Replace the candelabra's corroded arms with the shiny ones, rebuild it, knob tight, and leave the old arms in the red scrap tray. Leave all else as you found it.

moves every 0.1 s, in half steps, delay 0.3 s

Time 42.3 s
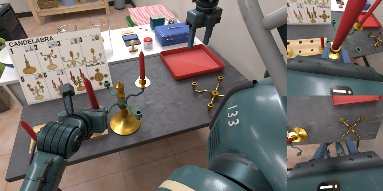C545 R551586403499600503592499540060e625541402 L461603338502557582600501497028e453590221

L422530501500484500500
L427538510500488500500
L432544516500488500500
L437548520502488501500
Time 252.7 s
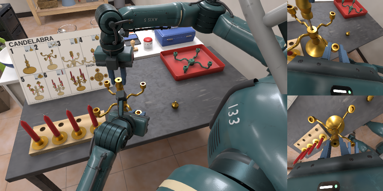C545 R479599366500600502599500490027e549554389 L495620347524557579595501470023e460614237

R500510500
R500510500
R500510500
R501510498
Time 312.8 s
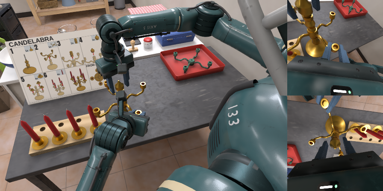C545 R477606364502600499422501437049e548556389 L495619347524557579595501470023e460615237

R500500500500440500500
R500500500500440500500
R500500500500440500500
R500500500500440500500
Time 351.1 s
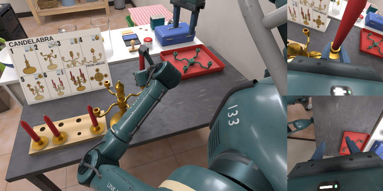C545 R534572406498600499441500580066e607539405 L496606384465557575591501542027e471611295

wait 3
L502502501
L502504501
L500506500
L500508500
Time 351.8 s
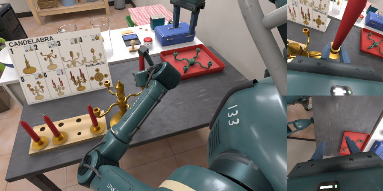C545 R534572406498600499441500581066e607539405 L496606384465557575591501542027e471611294

L500508500
L500508500
L500508500
L500508500
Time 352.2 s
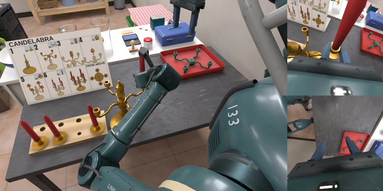C545 R534572406498600499441500581066e607539405 L496608384465557575591501542027e471612294

L500508500
L500508500
L500508500
L500510500
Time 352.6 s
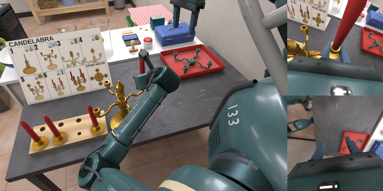C545 R534572406498600499441500581066e607539405 L496610384465557575591501542027e471613293

L500510500
L500506500
L500500500
hold
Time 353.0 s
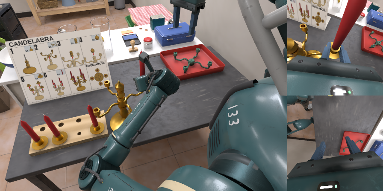C545 R534572406498600499441500581066e607539405 L496612384465557575591501542027e472614292

hold
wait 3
L500500500500500500519
hold
hold
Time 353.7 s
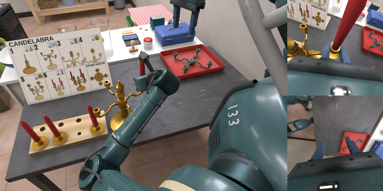C545 R534572406498600499441500581066e607539405 L496612384465557575591501542027e472614292

hold
hold
hold
hold
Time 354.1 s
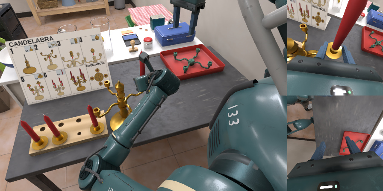C545 R534572406498600499441500581066e607539405 L496612384465557575591501542046e472614292

hold
L501500496
L504498491
L509498482
L512496474
L515494466
L516496462499498502500
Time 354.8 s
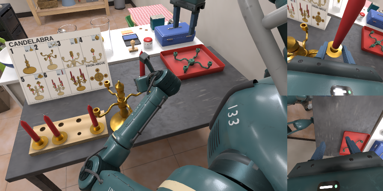C545 R534572406498600499441500581066e607539405 L497612383465557575591501542046e472614292

L513496460
L507494458500500500500
L498492453500506500500
L489490449500512500500
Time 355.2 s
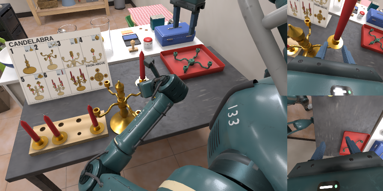C545 R534572406498600499441500581066e607539405 L501611375464557574591502542046e472616290

L480490447498514499500e462494444
L471490448498514499500
L465490453499512502500
L461494455500512500500
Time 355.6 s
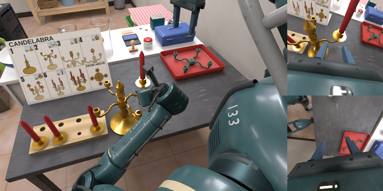C545 R534572406498600499441500581066e607539405 L499609364469557576593501537046e468617283

L453496459500510500500
L446498462500508500500
L441500465500508500500
L439500469500508500500
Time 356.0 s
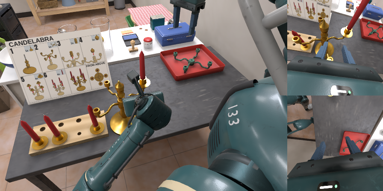C545 R534572406498600499441500581066e607539405 L491607354477557579596502528046e460615267

L439500469500506500500
L437500470500506500500
L438504473500506500500e494450415
L437508474500508500500
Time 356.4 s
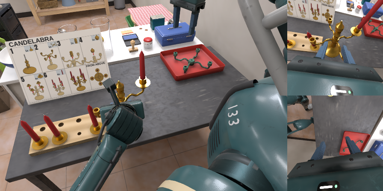C545 R534572406498600499441500581066e607539405 L478607346481557580598502522046e455609247

L437514477500508500500
L439518479500506500500
L440526480
L440532480500496500500
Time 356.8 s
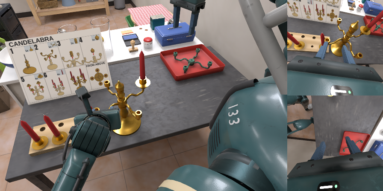C545 R534572406498600499441500581066e607538405 L465608340486557581599502516046e453599228

L442536484500494500500
L445542486500494500500
L447546487500494500500
L448548489499494502500
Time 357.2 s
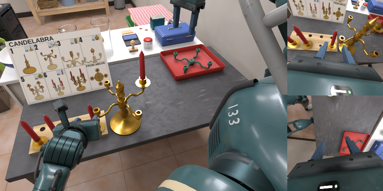C545 R534572406498600499441500581066e607538405 L451614336486557581599501516046e455592217

L450550490499494502500
L450550490500496500500
L450548490500496500500
L450548490500494500500
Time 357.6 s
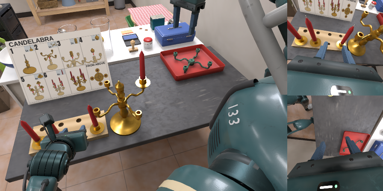C545 R534572406498600499441500581066e607538405 L440624333482557580598502520046e457591214

L450548490500494500500
L449546491500494500500
L453544499500494500500
L457538510
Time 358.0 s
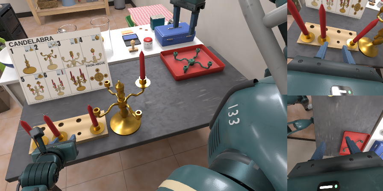C545 R534572406498600499441500581066e607538405 L429635331480557579597502524046e458593214

L468528519500498500500
L479518524
L487510528
L490506530
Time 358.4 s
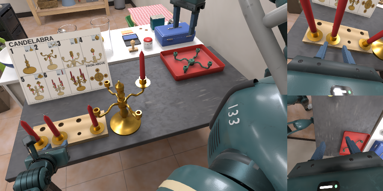C545 R534572406498600499441500581066e607538405 L419644332477557579596502527046e457598218

L490506530
L490506530
L492506527
L493504522
